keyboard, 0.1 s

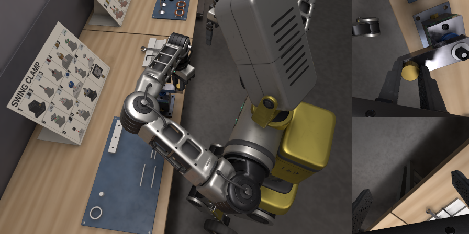R 150 664 765, 0 100 0, -65 0 -76, 110. L -6 742 571, 0 100 0, -75 0 66, 23. Base. Camera 898, -2 87 50, 100 2 0

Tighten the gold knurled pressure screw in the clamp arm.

L> e6 x23
